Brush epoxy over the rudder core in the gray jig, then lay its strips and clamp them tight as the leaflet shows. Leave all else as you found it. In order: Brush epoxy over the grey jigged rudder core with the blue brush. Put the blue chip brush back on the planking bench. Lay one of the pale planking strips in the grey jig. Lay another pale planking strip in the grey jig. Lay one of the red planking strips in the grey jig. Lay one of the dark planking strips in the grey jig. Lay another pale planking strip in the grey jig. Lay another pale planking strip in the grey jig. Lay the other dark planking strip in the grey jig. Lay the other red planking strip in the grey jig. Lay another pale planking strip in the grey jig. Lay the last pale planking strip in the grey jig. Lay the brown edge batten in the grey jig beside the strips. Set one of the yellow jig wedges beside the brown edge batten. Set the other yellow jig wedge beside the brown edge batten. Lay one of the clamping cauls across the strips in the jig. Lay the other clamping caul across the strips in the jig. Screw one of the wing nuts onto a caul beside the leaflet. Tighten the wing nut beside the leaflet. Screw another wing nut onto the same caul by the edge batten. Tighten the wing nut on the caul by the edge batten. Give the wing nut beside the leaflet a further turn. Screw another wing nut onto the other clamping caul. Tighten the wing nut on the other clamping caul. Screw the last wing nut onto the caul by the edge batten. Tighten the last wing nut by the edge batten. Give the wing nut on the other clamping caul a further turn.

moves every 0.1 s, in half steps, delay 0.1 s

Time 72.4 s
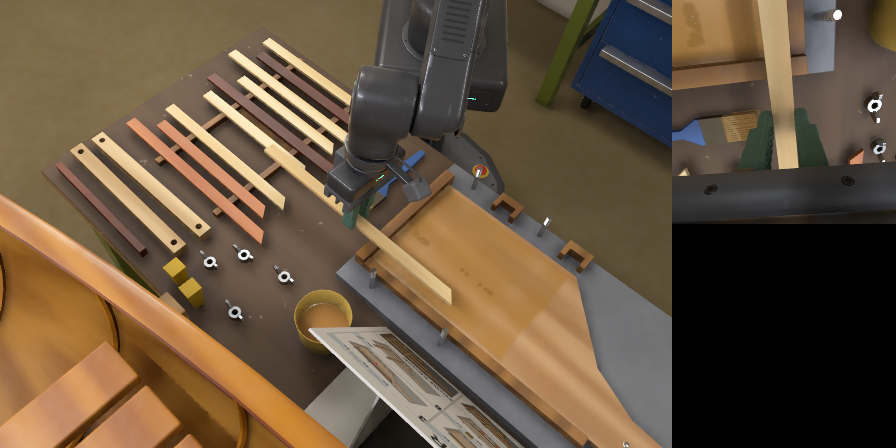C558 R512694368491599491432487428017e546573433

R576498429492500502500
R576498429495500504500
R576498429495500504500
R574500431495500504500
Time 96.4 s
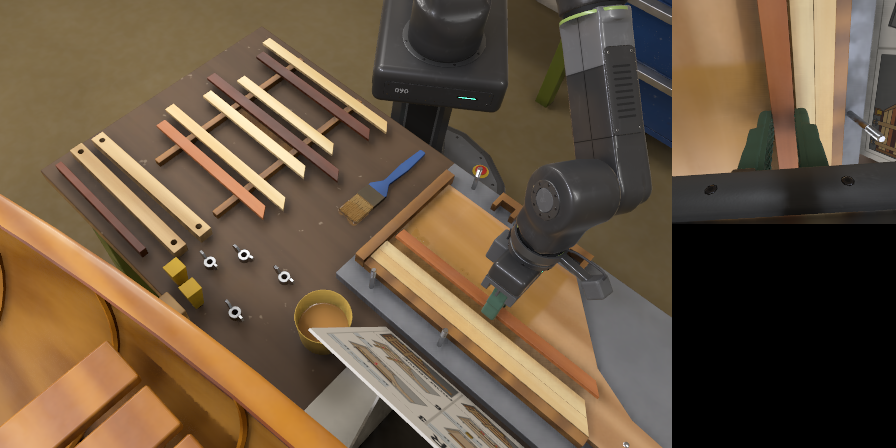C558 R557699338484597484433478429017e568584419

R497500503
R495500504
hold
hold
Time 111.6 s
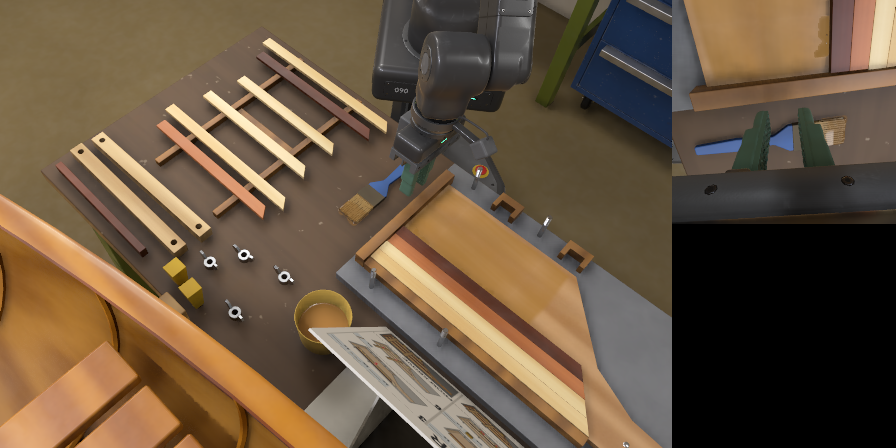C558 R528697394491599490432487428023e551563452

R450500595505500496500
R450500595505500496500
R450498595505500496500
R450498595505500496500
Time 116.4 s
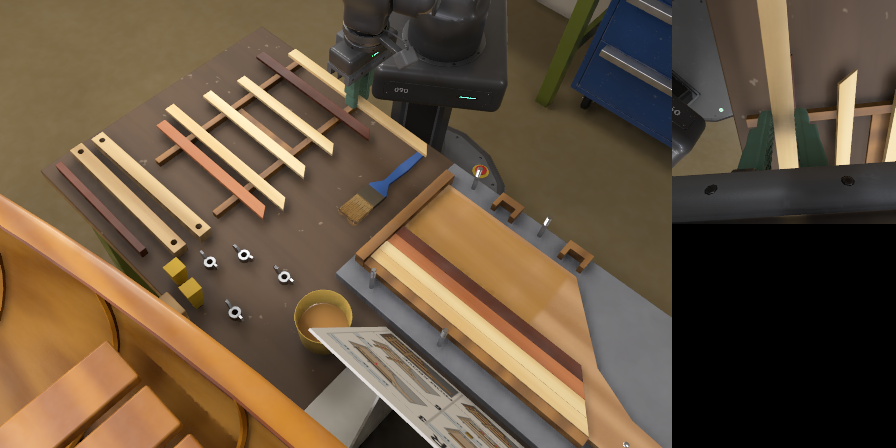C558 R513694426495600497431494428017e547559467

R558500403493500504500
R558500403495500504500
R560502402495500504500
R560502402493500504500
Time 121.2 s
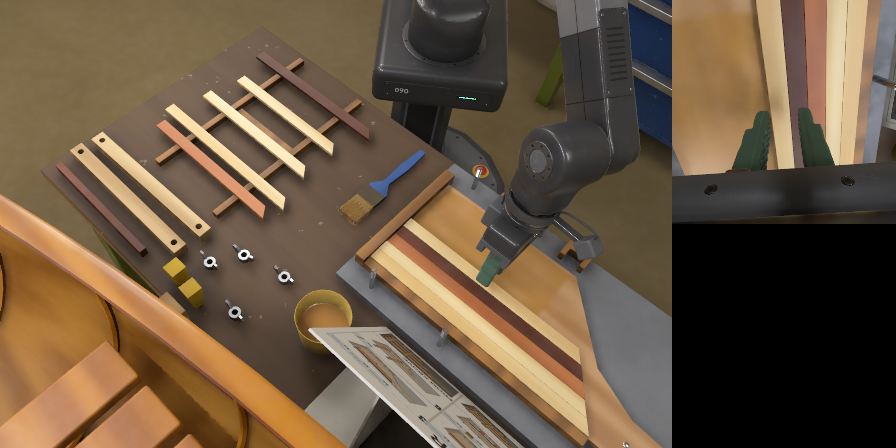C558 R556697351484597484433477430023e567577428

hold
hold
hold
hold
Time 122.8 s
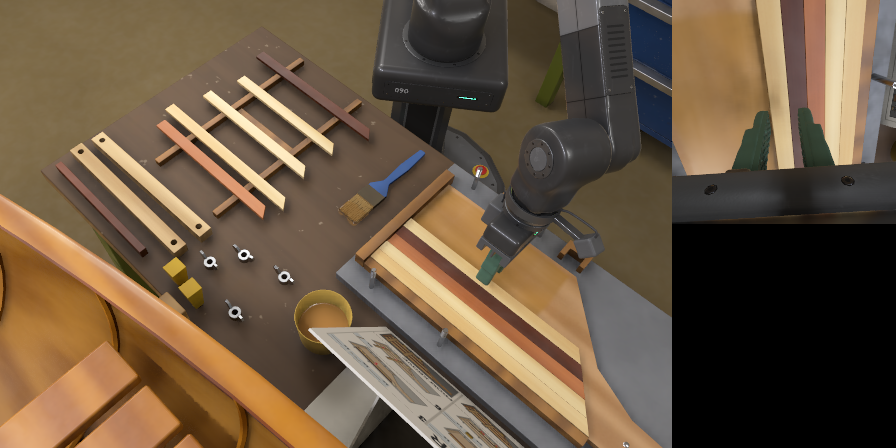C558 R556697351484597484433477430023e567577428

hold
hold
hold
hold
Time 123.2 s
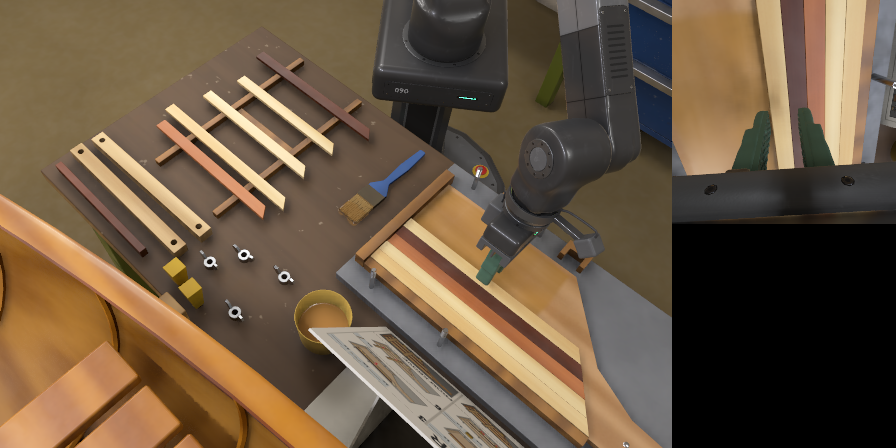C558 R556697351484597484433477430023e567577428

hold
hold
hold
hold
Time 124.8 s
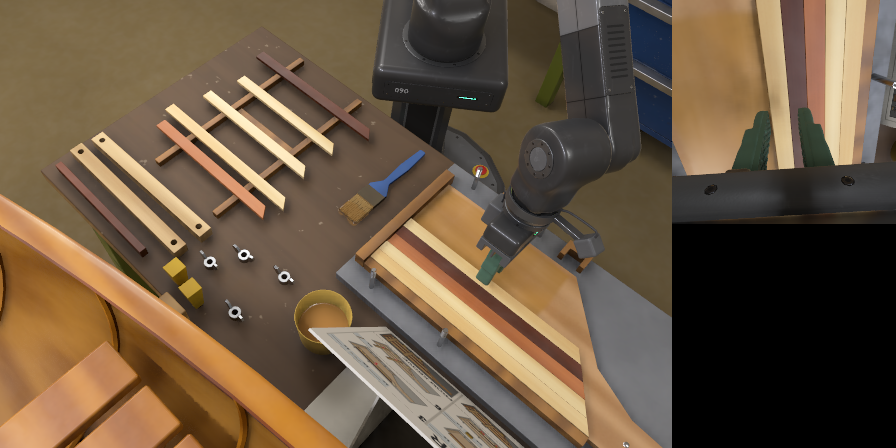C558 R556697351484597484433477430023e567577428

hold
hold
hold
hold
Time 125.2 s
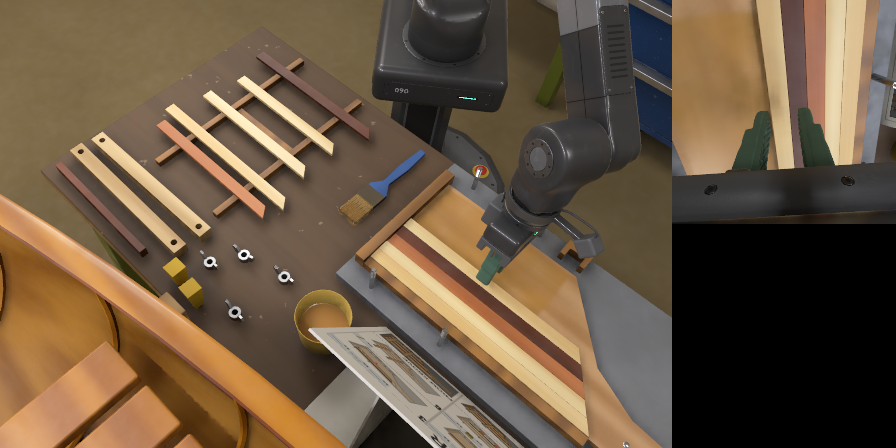C558 R556697351484597484433477430023e567577428

hold
hold
hold
hold
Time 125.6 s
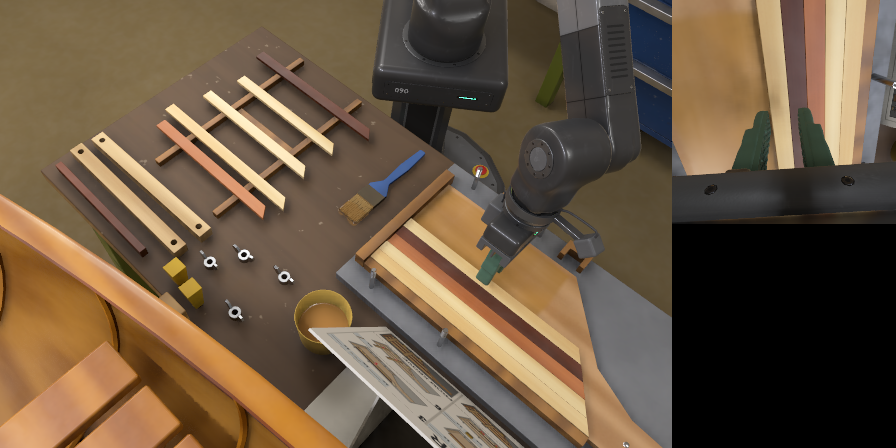C558 R556697351484597484433477430023e567577428

hold
hold
hold
hold
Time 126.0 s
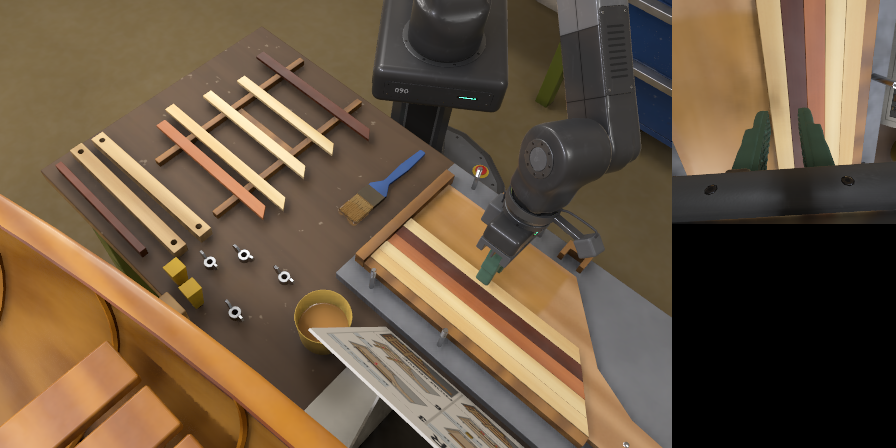C558 R556697351484597484433477430023e567577428

hold
hold
hold
hold
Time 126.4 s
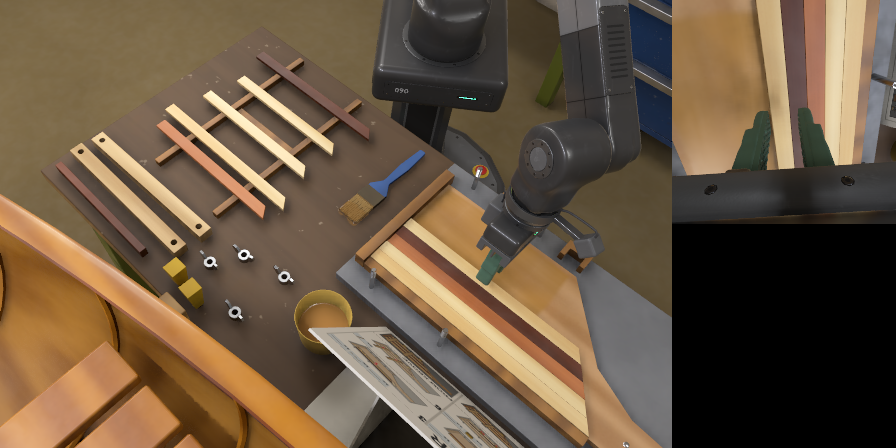C558 R556697351484597484433477430023e567577428

hold
hold
hold
hold
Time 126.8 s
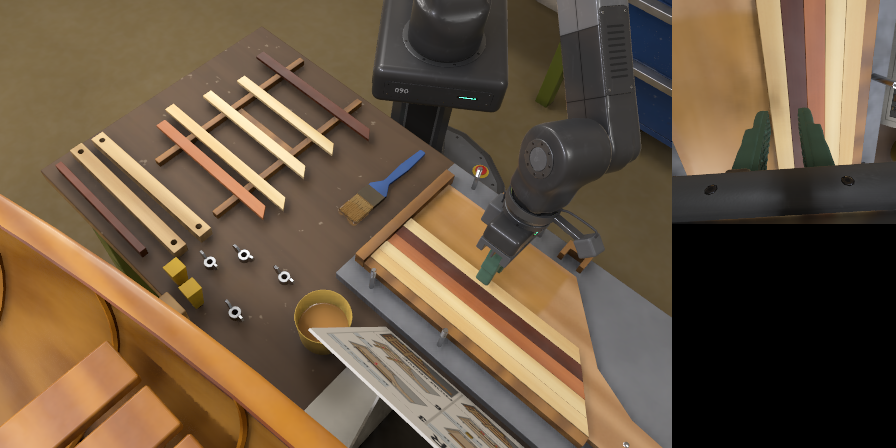C558 R556697351484597484433477430023e567577428

hold
hold
hold
hold
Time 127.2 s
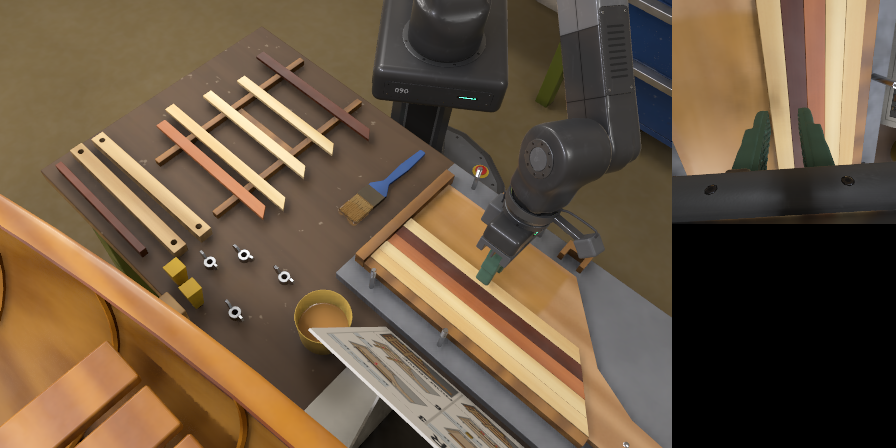C558 R556697351484597484433477430023e567577428

R477498515
R450498530
R429498543501500498500
R416498550
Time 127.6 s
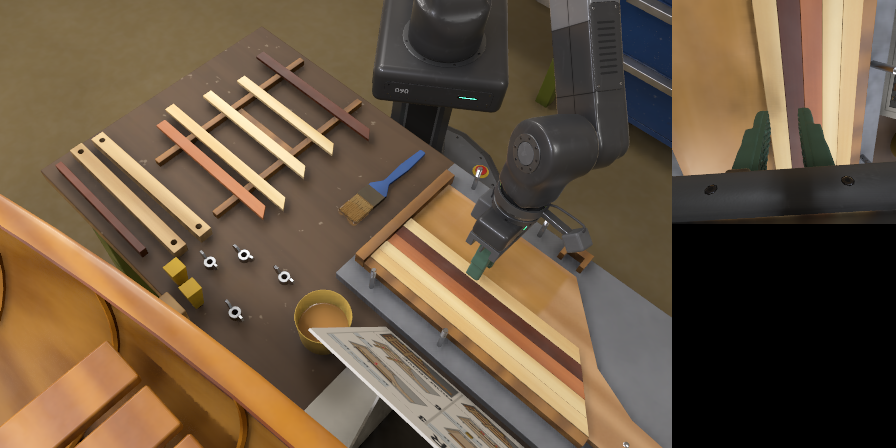C558 R549697355485597484433478429023e563574430

R411498554503500497500
R411498554505500495500
R411500554505500495500
R412500556505500496500
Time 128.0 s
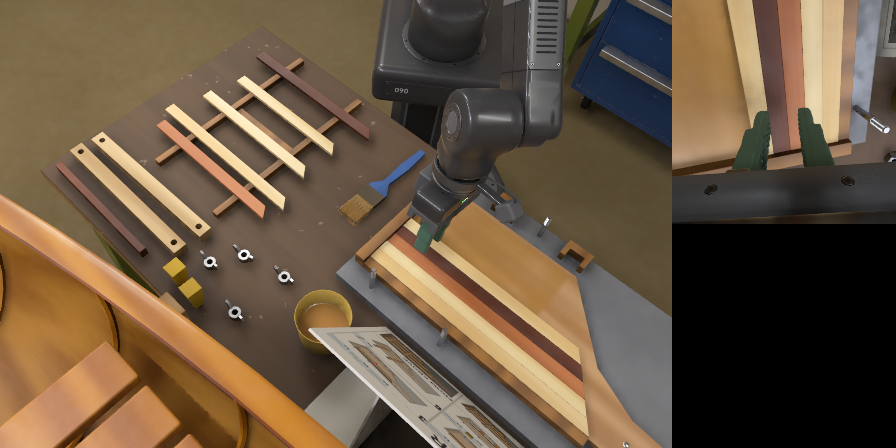C558 R530697366488598487432482429023e552571435

R412498556505500496500
R414498555505500496500
R413498553505500496500
R413500553505500496500
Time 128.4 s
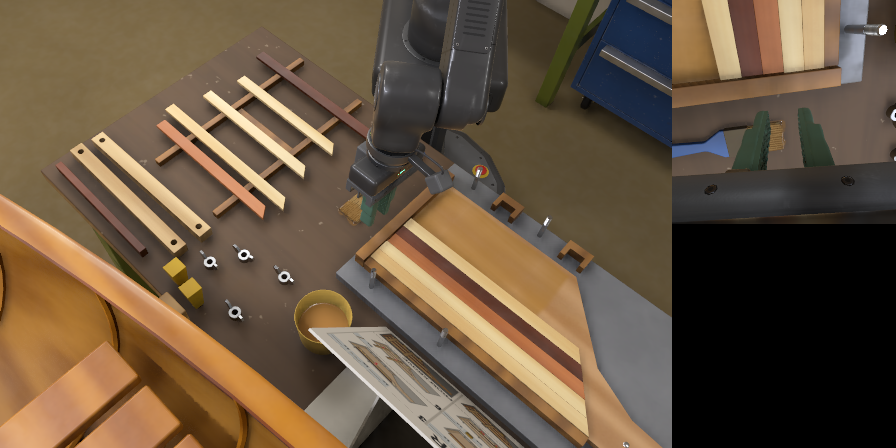C558 R511697378492599490432487428023e542570439

R412500556505500496500
R412498556505500496500
R413498553505500496500
R413500553505500496500
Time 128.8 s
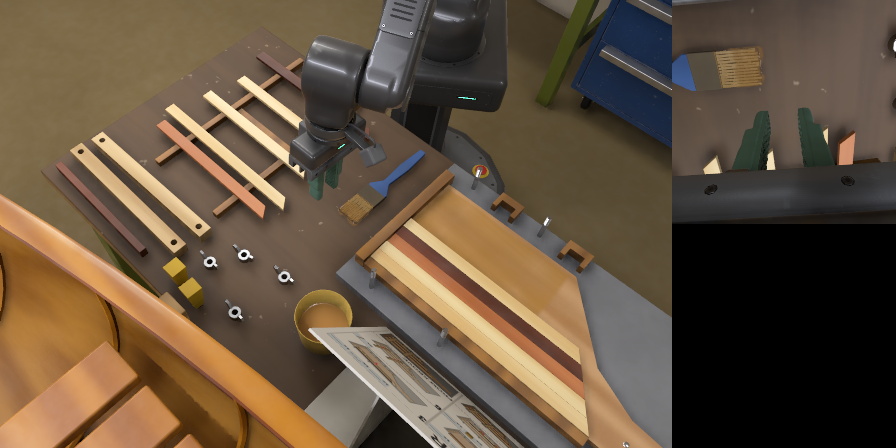C558 R491697389495600494432492428023e532570442

R414500555505500496500
R413500553505500496500
R415506553506500498500
R417516552506500498500
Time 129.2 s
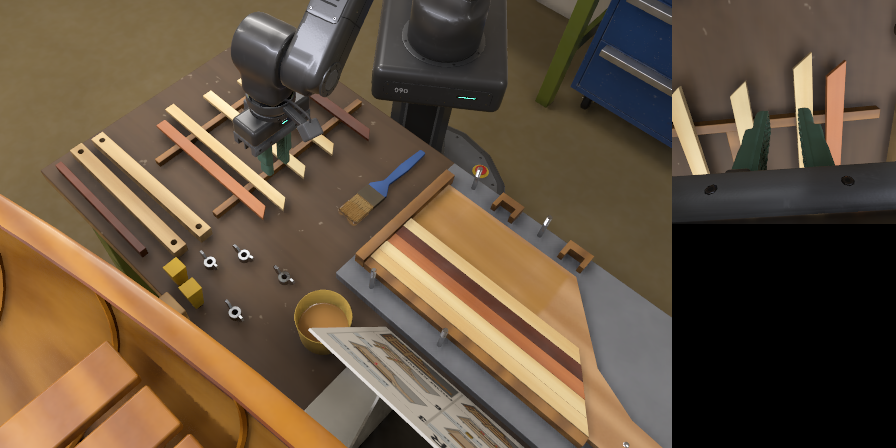C558 R472697401499600497431497427023e521573444

R424522548504500499500
R435528541
R454524529502500499500
R474516518
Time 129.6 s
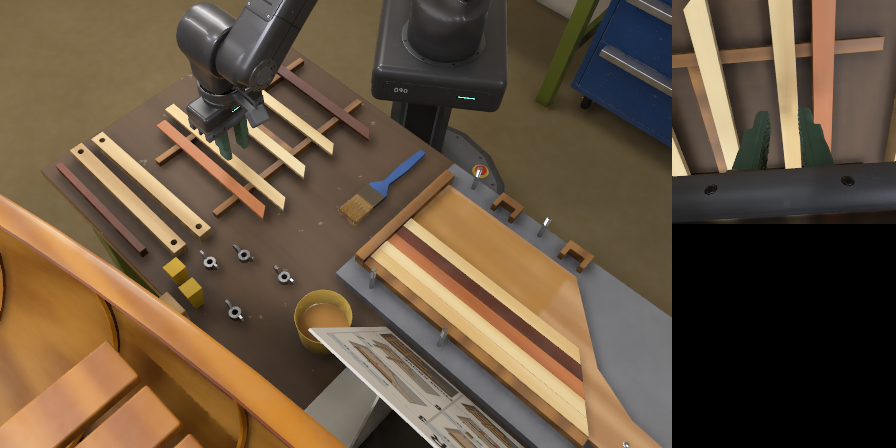C558 R456703411500600500432500427023e510577444

R490508509
hold
hold
hold
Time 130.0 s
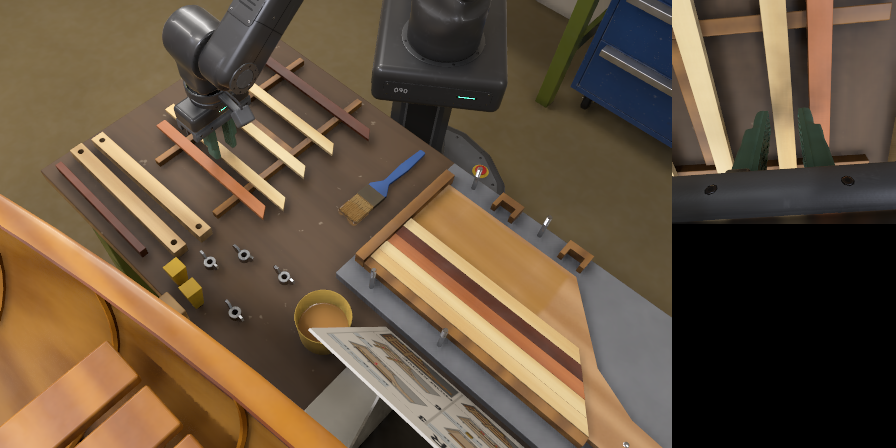C558 R453705412501600500432500427023e508578444

hold
hold
R504498501
R506498500
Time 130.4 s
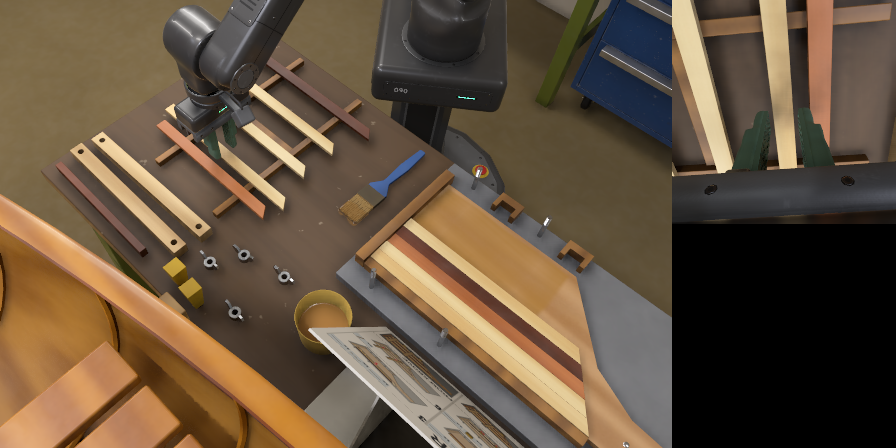C558 R453705412500600500431500427023e508578444

hold
hold
hold
hold
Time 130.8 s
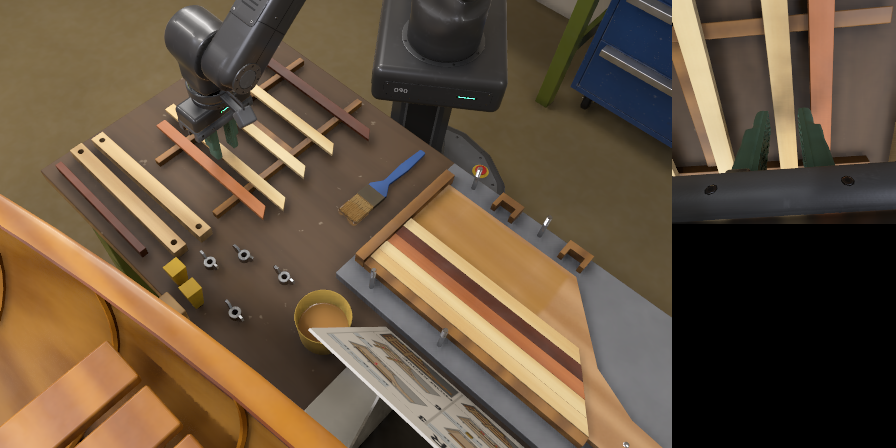C558 R454705412500600500431500427023e509578444

hold
hold
hold
hold
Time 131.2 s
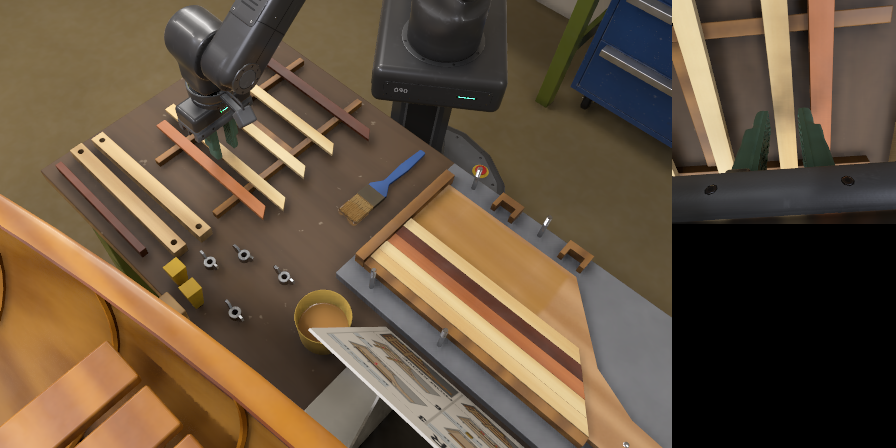C558 R454705412500600500431500427023e509578444

hold
hold
hold
hold
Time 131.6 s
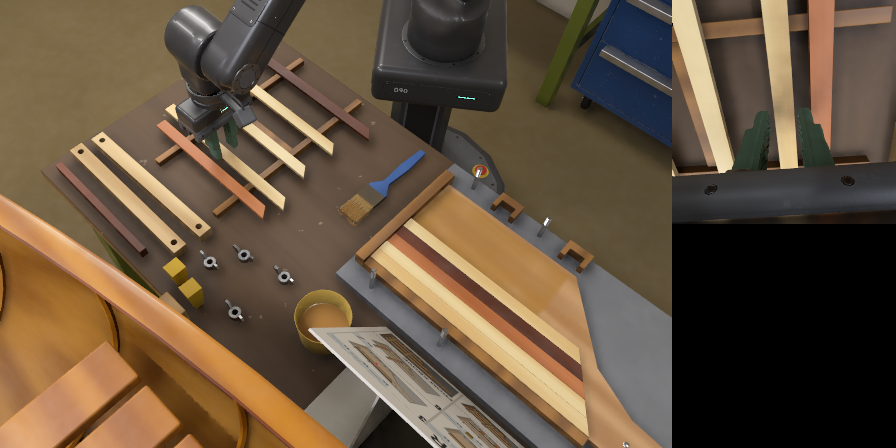C558 R454705412500600500431500427023e509578444

hold
hold
hold
hold
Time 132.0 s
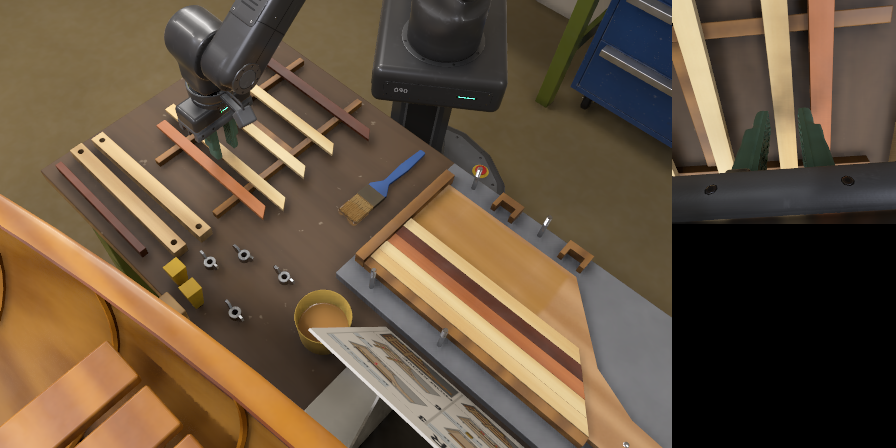C558 R454705412500600500431500427023e509578444

hold
hold
hold
hold
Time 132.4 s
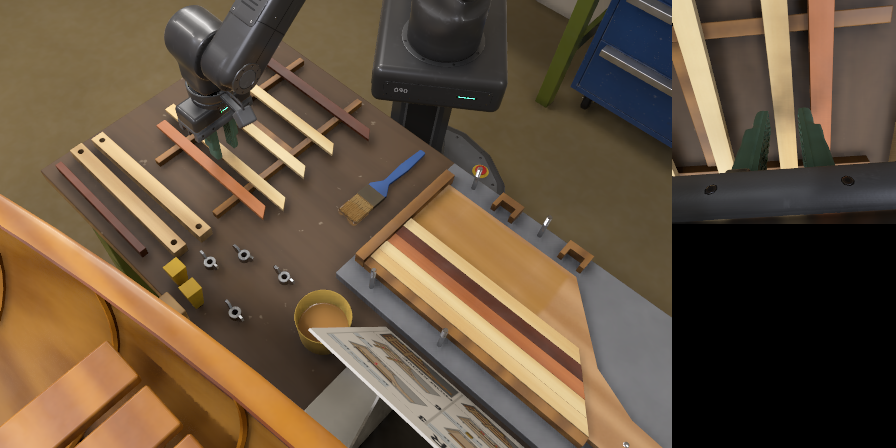C558 R454705412500600500431500427023e509578444

hold
hold
hold
hold
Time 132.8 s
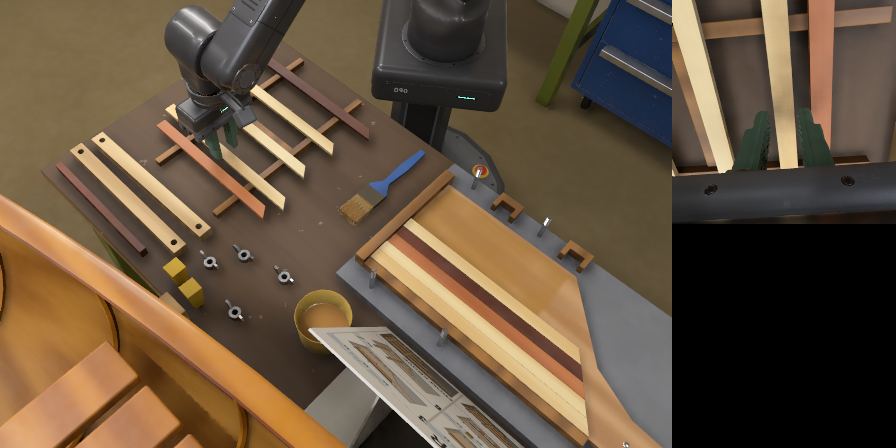C558 R454705412500600500431500427023e509578444

hold
hold
hold
hold
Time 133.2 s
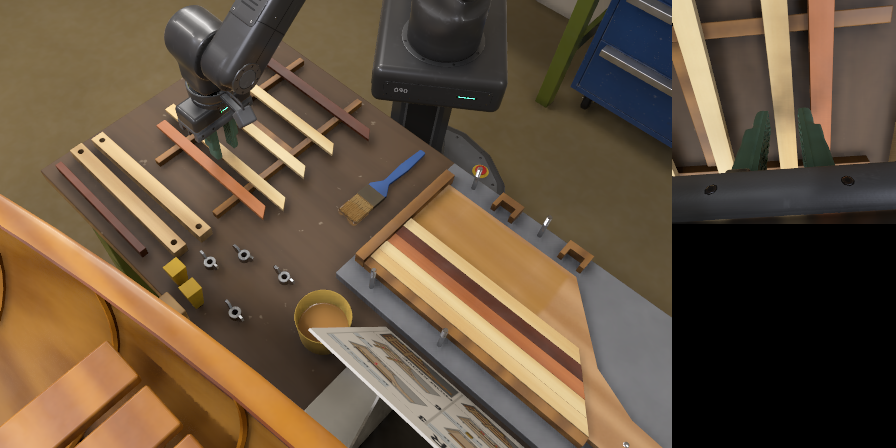C558 R454705412500600500431500427023e509578444

hold
hold
hold
hold
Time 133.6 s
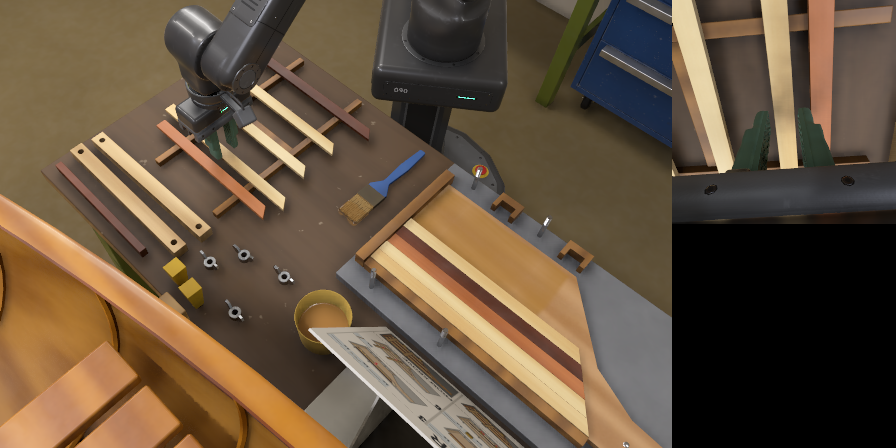C558 R454705412500600500431500427023e509578444

hold
hold
hold
hold
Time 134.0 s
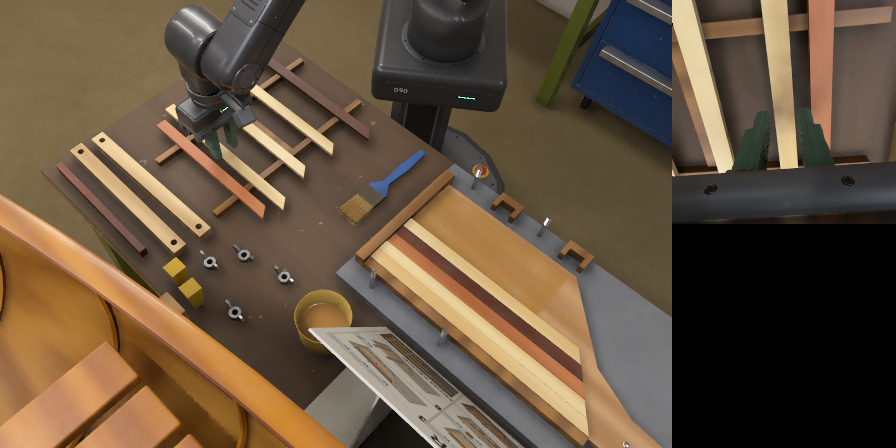C558 R454705412500600500431500427023e509578444

hold
hold
hold
hold
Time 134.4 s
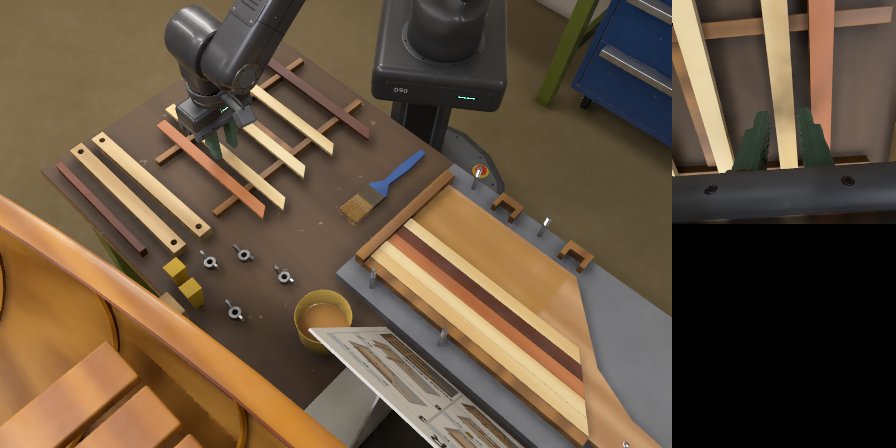C558 R454705412500600500431500427023e509578444

hold
hold
hold
hold
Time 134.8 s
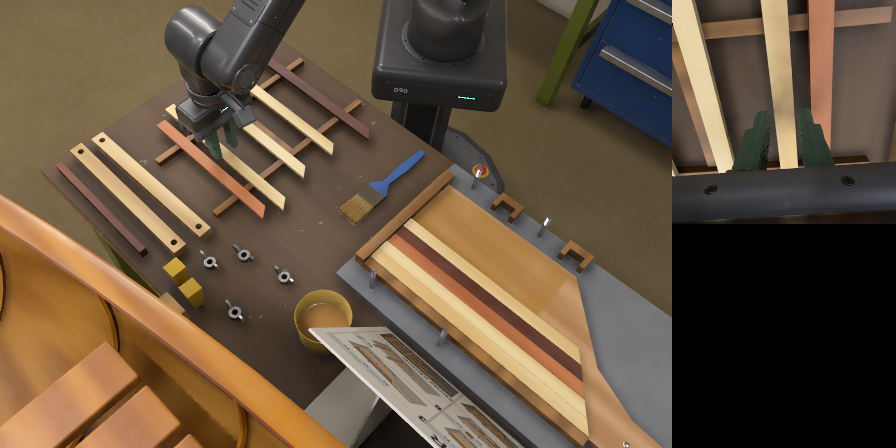C558 R454705412500600500431500427023e509578444

hold
hold
hold
hold
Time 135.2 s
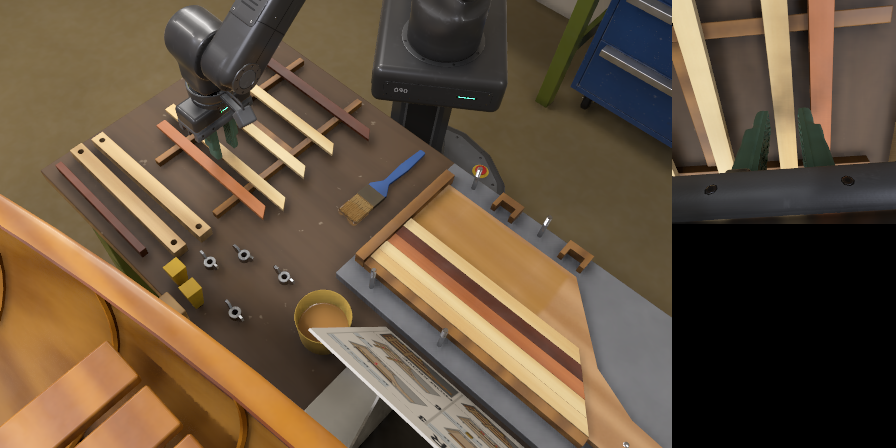C558 R454705412500600500431500427023e509578444

hold
hold
hold
hold
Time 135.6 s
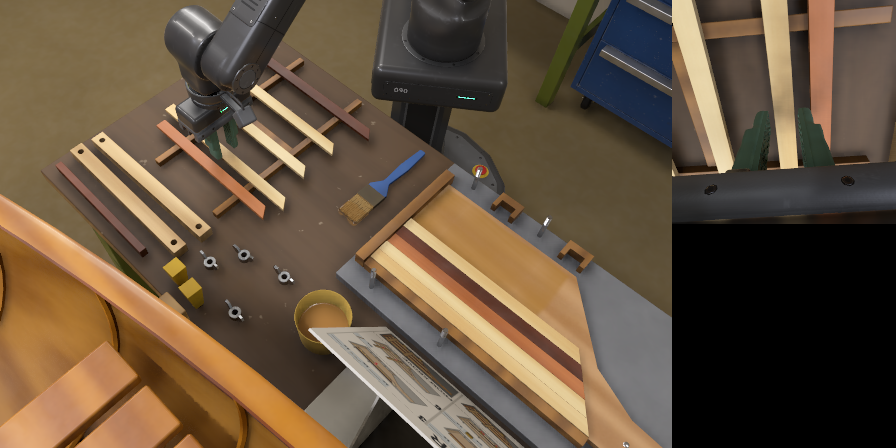C558 R454705412500600500431500427023e509578444

hold
hold
hold
hold
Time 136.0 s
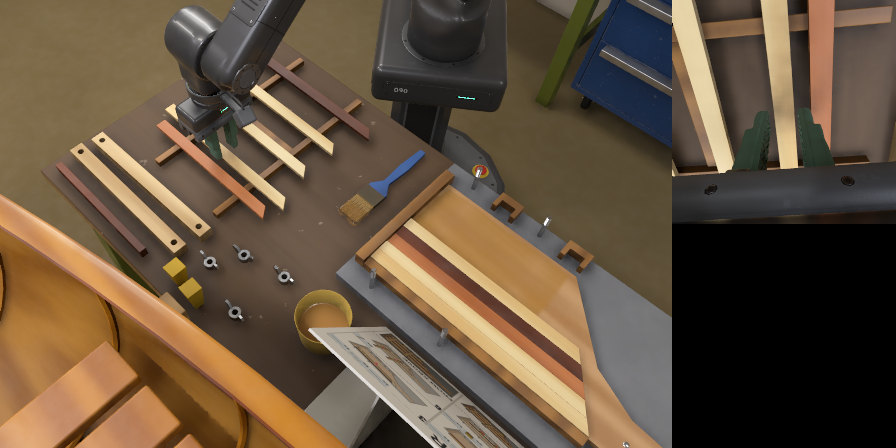C558 R454705412500600500431500427023e509578444

hold
hold
R502506501
R502514501498502501500
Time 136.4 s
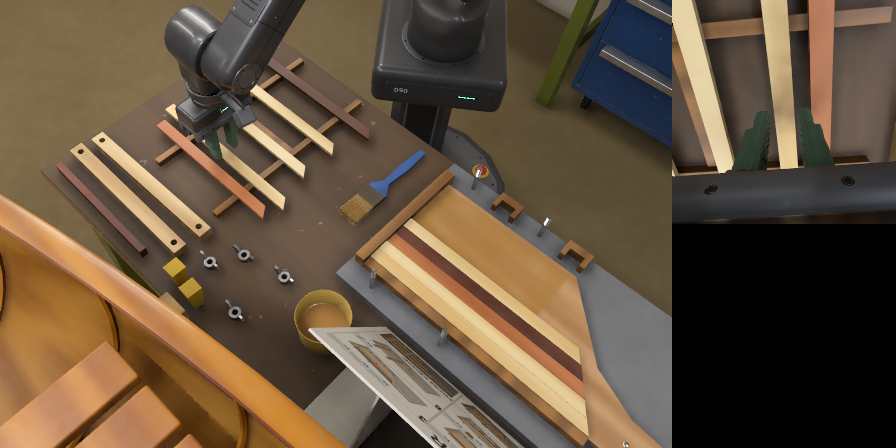C558 R454705412500600500431500427023e508578443

R501516502
R500514500
hold
hold
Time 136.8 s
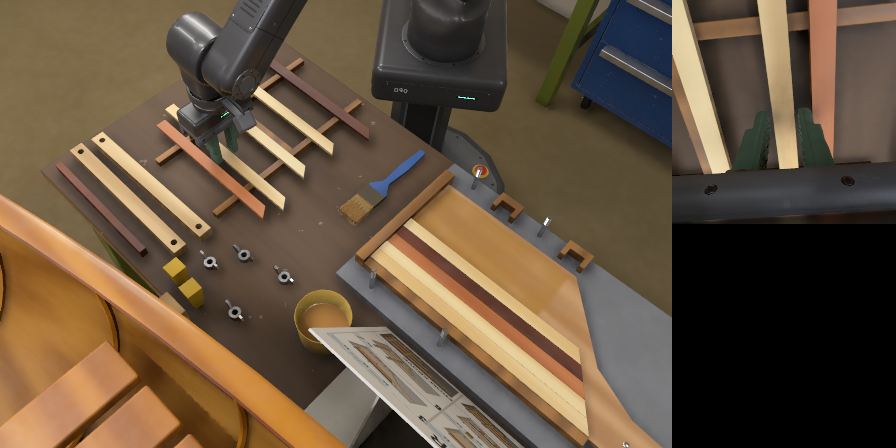C558 R454708412500600500431500428023e507580442

R502498501
R502498501501500502476
hold
R502498501500500500500
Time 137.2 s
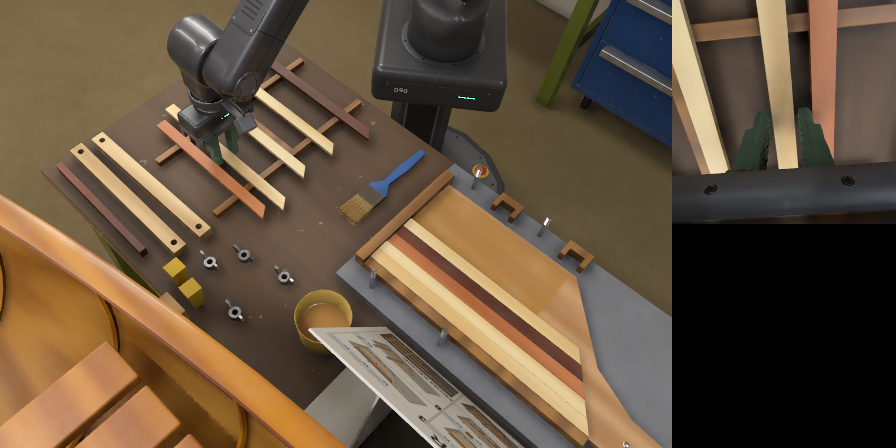C558 R454708412500600500431500428023e507580442

hold
hold
hold
hold
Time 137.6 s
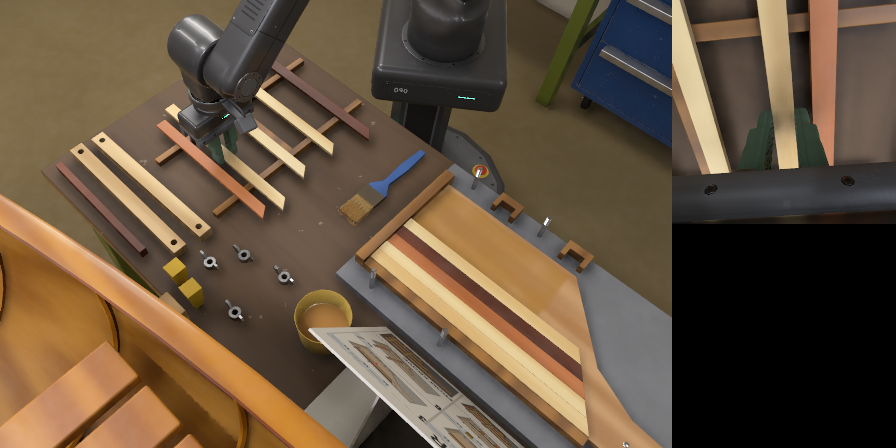C558 R454708412500600500431500428017e507580442

hold
hold
hold
hold
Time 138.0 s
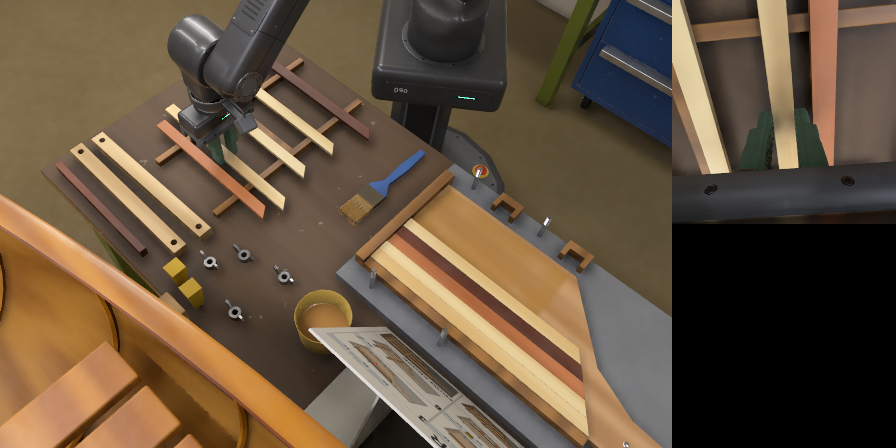C558 R454708412500600500431500428017e507580442

hold
hold
hold
hold
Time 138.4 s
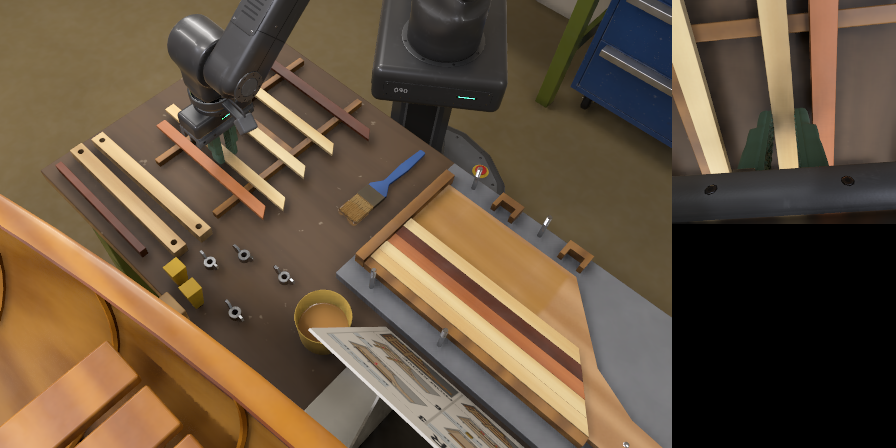C558 R454708412500600500431500428017e507580442

hold
hold
hold
hold
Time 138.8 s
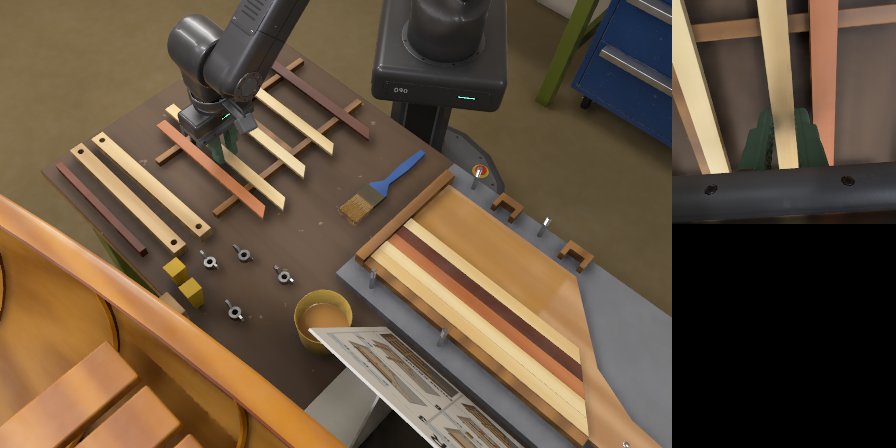C558 R454708412500600500431500428017e507580442

hold
hold
R515474494
R531450485
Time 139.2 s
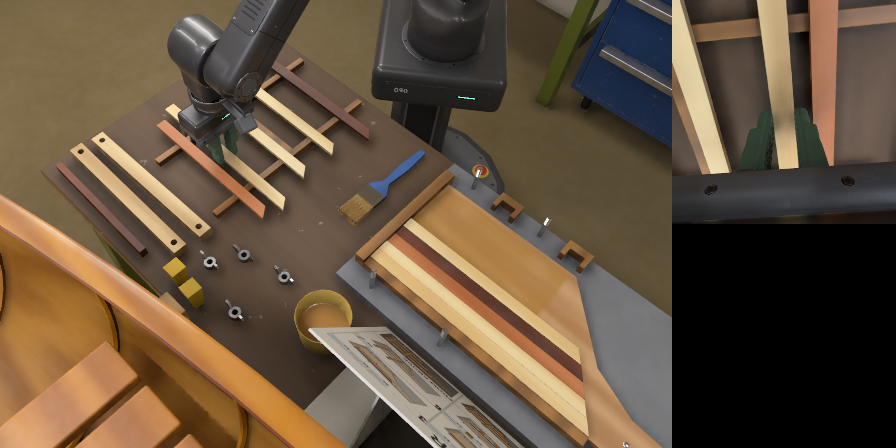C558 R454708412500600500431500428017e509579443

R555438474499500502500
R575442463497500503500
R589460454497500503500
R596480450495500504500
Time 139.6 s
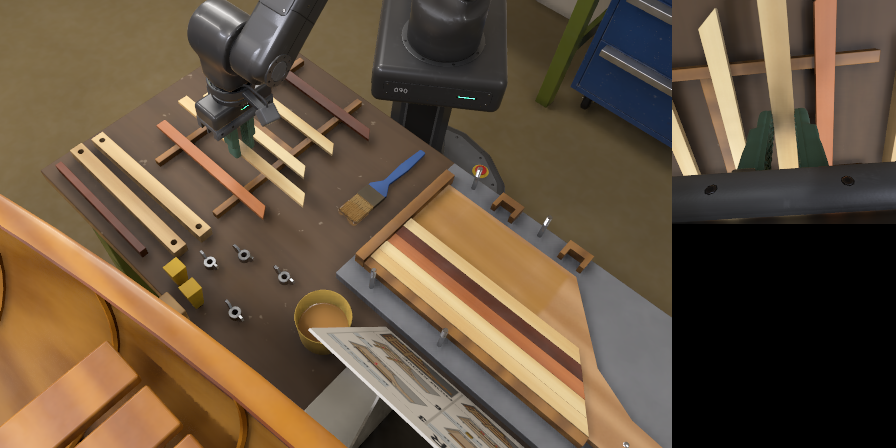C558 R467696405498600498431497428017e522571446

R598494448495498504500
R599498447495498504500
R600500449495500504500
R598498450495500504500
